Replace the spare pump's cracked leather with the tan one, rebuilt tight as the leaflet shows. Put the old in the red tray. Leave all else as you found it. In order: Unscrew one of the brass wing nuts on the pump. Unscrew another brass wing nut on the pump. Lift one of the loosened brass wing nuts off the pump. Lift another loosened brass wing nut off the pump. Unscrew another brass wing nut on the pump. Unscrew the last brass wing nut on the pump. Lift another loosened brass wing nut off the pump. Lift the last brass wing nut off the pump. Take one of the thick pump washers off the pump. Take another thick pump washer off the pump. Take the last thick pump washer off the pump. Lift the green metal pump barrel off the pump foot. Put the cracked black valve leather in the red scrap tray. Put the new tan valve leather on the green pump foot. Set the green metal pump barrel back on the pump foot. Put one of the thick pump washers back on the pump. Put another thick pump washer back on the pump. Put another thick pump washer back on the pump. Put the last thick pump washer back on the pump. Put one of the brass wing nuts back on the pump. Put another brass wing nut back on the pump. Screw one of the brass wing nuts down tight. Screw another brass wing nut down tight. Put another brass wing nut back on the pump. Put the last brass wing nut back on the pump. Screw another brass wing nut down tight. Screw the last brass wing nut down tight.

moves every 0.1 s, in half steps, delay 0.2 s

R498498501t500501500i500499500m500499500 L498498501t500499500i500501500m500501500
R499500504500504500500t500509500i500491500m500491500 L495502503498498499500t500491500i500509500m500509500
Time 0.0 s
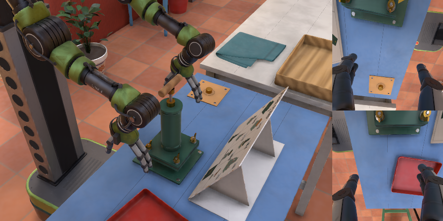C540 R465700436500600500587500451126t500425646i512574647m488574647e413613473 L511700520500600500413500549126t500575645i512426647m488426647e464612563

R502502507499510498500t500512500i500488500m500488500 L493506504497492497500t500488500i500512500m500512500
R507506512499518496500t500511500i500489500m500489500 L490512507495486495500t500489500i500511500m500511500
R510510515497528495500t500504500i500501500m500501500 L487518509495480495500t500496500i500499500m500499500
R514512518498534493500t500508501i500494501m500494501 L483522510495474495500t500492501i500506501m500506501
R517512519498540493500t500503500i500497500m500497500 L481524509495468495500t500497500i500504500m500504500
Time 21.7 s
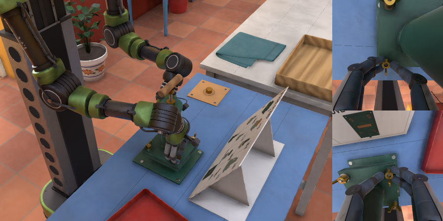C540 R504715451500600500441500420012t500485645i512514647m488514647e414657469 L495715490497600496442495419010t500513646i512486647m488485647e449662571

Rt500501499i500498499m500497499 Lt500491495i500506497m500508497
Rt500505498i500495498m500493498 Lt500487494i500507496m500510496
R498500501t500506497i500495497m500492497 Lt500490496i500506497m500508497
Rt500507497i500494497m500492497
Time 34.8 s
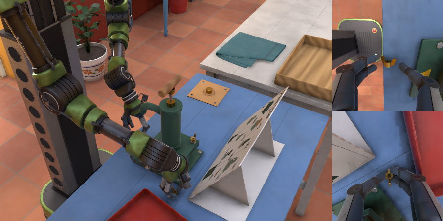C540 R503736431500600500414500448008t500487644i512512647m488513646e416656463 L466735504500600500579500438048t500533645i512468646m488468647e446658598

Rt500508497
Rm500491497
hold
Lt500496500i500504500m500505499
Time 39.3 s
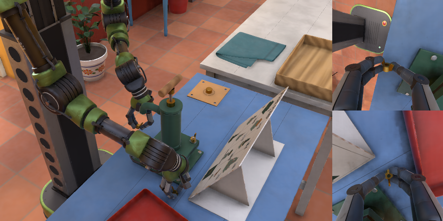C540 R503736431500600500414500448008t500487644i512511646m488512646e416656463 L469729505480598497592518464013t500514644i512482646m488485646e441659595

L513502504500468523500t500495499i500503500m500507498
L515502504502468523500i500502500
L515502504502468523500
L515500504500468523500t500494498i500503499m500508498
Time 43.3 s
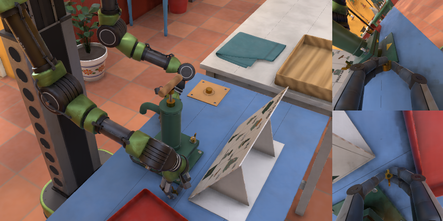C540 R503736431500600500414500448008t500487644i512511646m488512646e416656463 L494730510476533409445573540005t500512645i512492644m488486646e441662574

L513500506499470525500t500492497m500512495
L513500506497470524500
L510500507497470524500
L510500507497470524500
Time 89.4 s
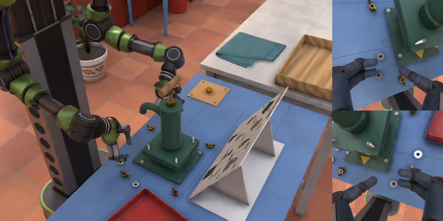C540 R463721464548588506478518404039t500471629i512528631m488528630e366658497 L500723510515586452419483444040t500529629i512472631m488472631e428659580

R529464492498478462500 L506468473466524482500
R529464492498478462500 L506468473466524482500
R529466494498478462500 L506468473466524482500
R529466494498478464500 L506470473466524482500
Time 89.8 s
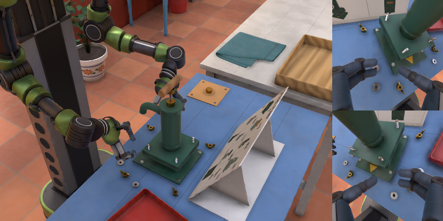C540 R468715463565575512495520402039t500471629i512528631m488528630e370659496 L501717505516573433410483459040t500529629i512472631m488472631e429660579

R529466494498478464500 L508470473466522482500
R529464492498478462500 L506468473466522482500
R527464493498476462500 L505468474466522482500
R527464493498478462500 L506468473464522481500
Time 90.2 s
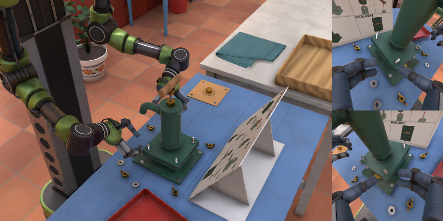C540 R474708462578560521513518402039t500471629i512528631m488528630e374660493 L502711500513555418404486476040t500529629i512472631m488472631e434661577

R529464494498478464500 L505470474466522482500
R526468495499480466500 L505470474468522482500
R524470494498482470500 L504472478471520484500
R520474495499486475500 L503476482477516487500
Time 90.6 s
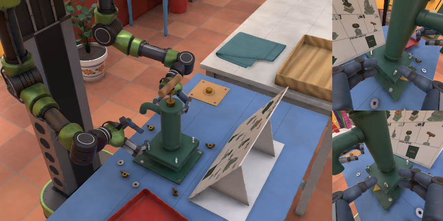C540 R479702461586541531529512405039t500471629i512528631m488528630e380661487 L503705495506536407401494491040t500529629i512472631m488472631e440662575

R513480497499490481500 L500482485482512491500
R507486498 L498488491489506495500
hold
R499498502501500498500
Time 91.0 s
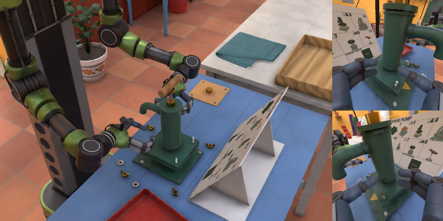C540 R483697460588529538538506408039t500471629i512528631m488528630e383662484 L504701491499522403400500501040t500529629i512472631m488472631e444662573

hold
hold
Li500499500
Lt500506506i500494505m500495505
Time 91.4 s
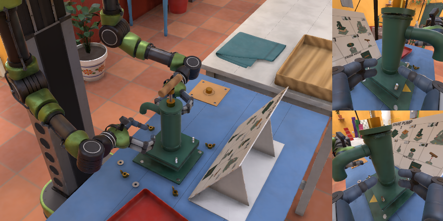C540 R483697460588528539539506408039t500471629i512528631m488528630e383662484 L504701491499521402400501501040t500529629i512472631m488472631e445662573

R498498499 Lt500520515i500480514m500480514
Lt500536516i500464516m500464516
Lt500536511i500461511m500461511
Li500473503m500473503
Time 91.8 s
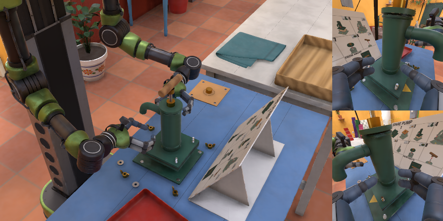C540 R483697460588528539539506408039t500471629i512528631m488528630e383662483 L504701491499521402400501501076t500547643i512454644m488454644e445662573

Li500487499m500487499
Lt500506499
hold
Rt500499501
Rt500494506i500505505m500506506
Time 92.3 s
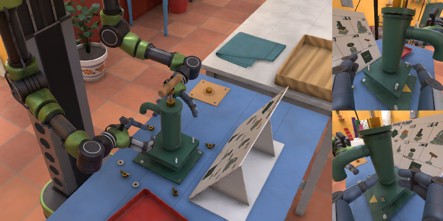C540 R483697460588528539539506408039t500471629i512528631m488528630e383662483 L504701491499521402400501501126t500573646i512427647m488427647e445662573

Rt500479515i500519514m500520515
Rt500464516i500535516m500536516
Rt500464511i500539510m500539510
hold
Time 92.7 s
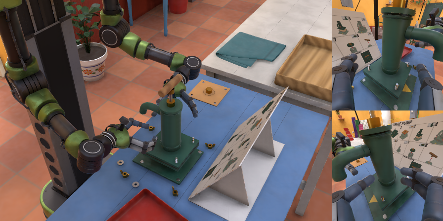C540 R483697460588528539538506408077t500452643i512546644m488546644e383662483 L504701491499521402400501501126t500575646i512426646m488426647e445662573

Rt500489499m500513499
Rt500494499i500504500
Rt500496499
R501496504498498499500t500502499i500495500m500496500 L498502499t500496500i500505500m500504500
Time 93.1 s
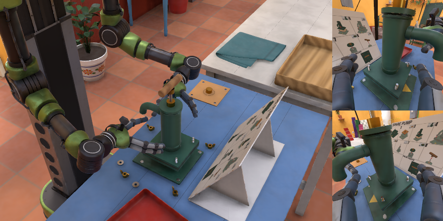C540 R483697460588528539538506408126t500428646i512573647m488573647e383662483 L504701491499521402400501501126t500575646i512426646m488426647e445662573

R508486515495494496500t500511500i500488500m500488500 L489510487502500499500t500488500i500512500m500512500
R518476526493492494500t500512500m500488500 L479520471506500500500i500512500
R534478535493490494500t500511500i500490500m500489500 L474526453508500502500t500489500i500511500m500511500
R548488536493492494500t500511500i500489500m500489500 L477528442508500502500t500489500i500511500m500511500
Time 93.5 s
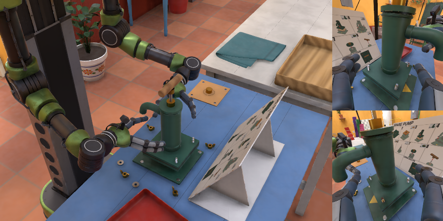C540 R485695462587527540541504409111t500435646i512564647m488563647e383662483 L502703489499523403400501501112t500565646i512437647m488436647e445662573

R555500534t500511500i500489500m500489500 L486522438t500489500i500512500m500511500
R550506529t500510500i500490500m500490500 L496516441t500490500m500510500
R542500522t500503500i500499500m500498500 L500510448t500498500i500502500m500502500
R532492518t500501500i500498500m500498500 L499508458t500499500i500502500m500502500
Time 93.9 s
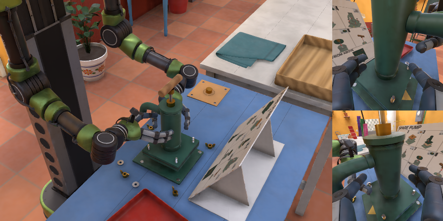C540 R493694468587526543544500410087t500447646i512552647m488551647e386662480 L500707478499526403400500501087t500553646i512449647m488448647e448662572

R520490512t500501500m500498500 L497508474t500499500
R509492507t500506500i500495500m500495500 Lt500495500i500505500m500504500
Rt500500499i500500499m500499500 L498500499t500501500i500501500m500500499
Rt500504500i500497500m500497500 Lt500497500i500503500m500503500
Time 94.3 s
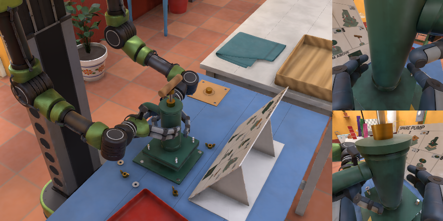C540 R498693470586526543544500410082t500450646i512550647m488549647e388662479 L500709473499526403400500501083t500551646i512451647m488450647e451662570

Rt500499500i500500499m500501500 Lt500500499i500499500m500500499
Rt500504500i500496500m500496500 Lt500497499i500504500m500504500
Rt500505500i500495500m500495500 Lt500496500i500505500m500505500
Rt500505500i500494500 Lt500495500m500506500
Rt500505500i500495500m500495500 Lt500495500i500505500m500505500
Rt500505500i500495500m500495500 Lt500495500i500505500m500505500
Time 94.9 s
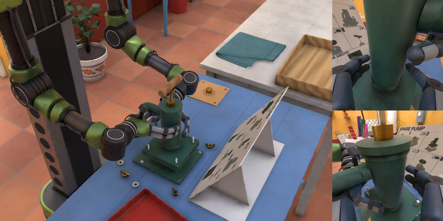C540 R498693470587526543544499410074t500454645i512545646m488544647e388662479 L500708473499526403400500501075t500547645i512456647m488455646e451662570

Rt500505500i500495500m500495500 Lt500495500i500505500m500505500
Rt500505500i500499500m500501500 Lt500495500i500500499m500505500
Ri500497500m500497500 Li500503500m500503500
Rt500515498i500489499m500488499 Lt500485498i500512499m500511499
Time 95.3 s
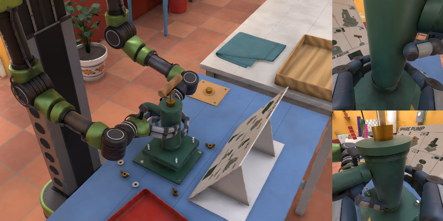C540 R498693470587526543544499410067t500458645i512542647m488542647e388662479 L500708473499526403400500501066t500543646i512458646m488460646e451662570

Rt500525494i500480497m500479496 Lt500475495i500521497m500519497
Rt500528493i500477496m500477496 Lt500472493i500523496m500522496
Rt500529493i500476496m500476495 Lt500471493i500524496m500523496
Lm500523496
R499496502 L499496502
R499494502 L499494502
R499490502 L499492502
R499486502 L499488502
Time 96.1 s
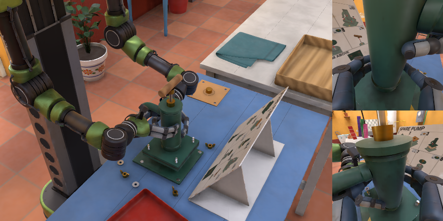C540 R498693470587526543544499410063t500460645i512540646m488540647e388662479 L500708473499526403400500501063t500540645i512460647m488461646e450662570

R499480502 L499482502
R498476501 L498476501
R496470501 L497472503
R496470501 L497470503
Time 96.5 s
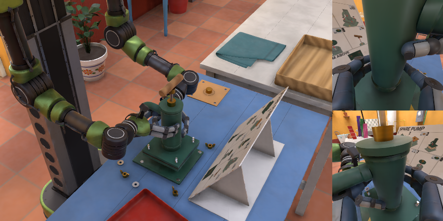C540 R498692470587526543544499410063t500460645i512540646m488540647e387662480 L500707473499526404400500501063t500540645i512460647m488460646e450662571

R496466501 L497464503
R496460501 L497462503
R496460501 L497462503
R496462501 L496468505
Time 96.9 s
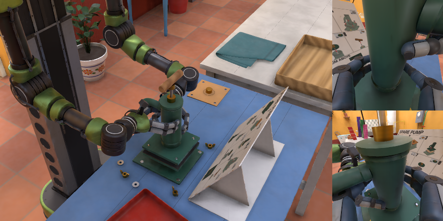C540 R498687470587526542544499410062t500460645i512540647m488539646e387662480 L500702472499526403400500501062t500540645i512460647m488461646e448662572

R495464503 L495470505
R495468503 L492472506t500474494i500525495m500525496
L490480506
Rt500524493i500479495m500484497
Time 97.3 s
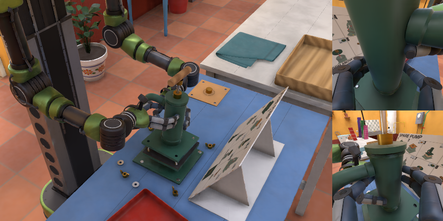C540 R498682470587526543545499411048t500467644i512534646m488530645e386662481 L501698473500527404400499500061t500535644i512457647m488457647e448662572

R502492501t500518496i500486498m500486498
Rt500514498i500490499m500489499
Rt500509499i500494499m500493499
Rt500505500i500498500m500497499
R498492499505500497500t500503500i500499500m500498499 L487488501500502494500
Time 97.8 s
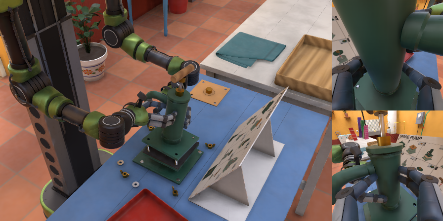C540 R497681470586527543545499411043t500469644i512530646m488529646e386662481 L501697473499526404400499500061t500535644i512456647m488456647e448662572

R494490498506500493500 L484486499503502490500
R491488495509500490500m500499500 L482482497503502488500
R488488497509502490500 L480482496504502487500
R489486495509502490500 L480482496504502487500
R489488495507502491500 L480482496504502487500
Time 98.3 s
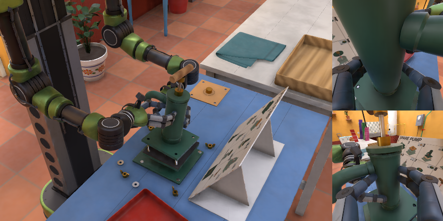C540 R496681469587522544545499411043t500469645i512530646m488528646e386662481 L500696473500529404400502501061t500534644i512456647m488456647e446662573

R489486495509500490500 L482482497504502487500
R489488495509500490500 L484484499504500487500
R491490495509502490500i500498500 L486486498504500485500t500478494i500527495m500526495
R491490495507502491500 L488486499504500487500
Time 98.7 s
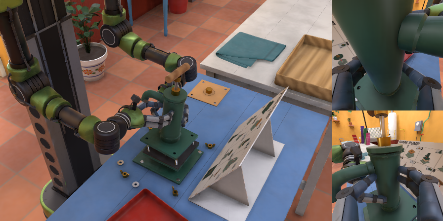C540 R494679468588516544545499411044t500468645i512530646m488528646e385662481 L498694472501531405400507502061t500534644i512456647m488457647e445662574

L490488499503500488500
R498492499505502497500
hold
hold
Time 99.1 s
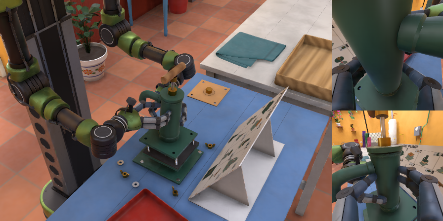C540 R493679467589511545545499411043t500468645i512530646m488528646e385662482 L497693471502534406401511502061t500535644i512456647m488457647e444662575

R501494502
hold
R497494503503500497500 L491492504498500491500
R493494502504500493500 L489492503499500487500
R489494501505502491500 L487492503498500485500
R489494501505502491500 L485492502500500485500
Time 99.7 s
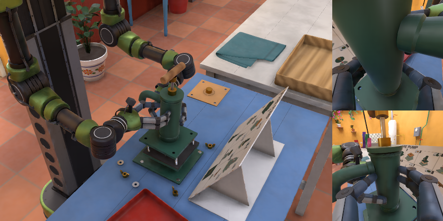C540 R492679467589509545545499411043t500468645i512530646m488528646e384662482 L497693471503534406401512502061t500535644i512456647m488457647e444662575

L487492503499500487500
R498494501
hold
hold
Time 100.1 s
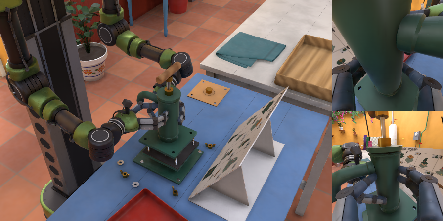C540 R490679467589505545545497411043t500468645i512529646m488528646e384662483 L496693471505534406402517502061t500535644i512456647m488457647e443662576

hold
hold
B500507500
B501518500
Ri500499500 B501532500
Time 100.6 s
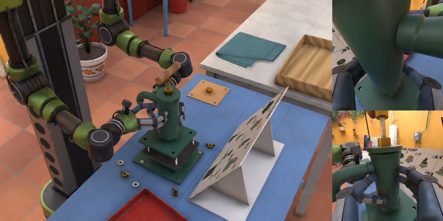C540 R490679467589505545545497411043t500468645i512529646m488528646e384662483 L496693471505534406402518502061t500535644i512456647m488457647e443662577

B501543501
B501553501
B502560501
B502564501
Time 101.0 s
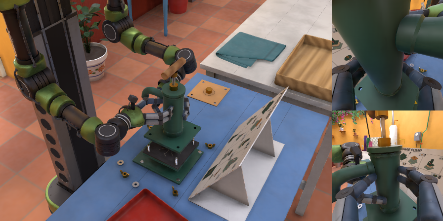C540 R498679478589505545545497411043t500468645i512529646m488528646e394662497 L504693482505535406402518502061t500535644i512456647m488458647e453662590

B502565501
B502563500
B502558500
B502550501
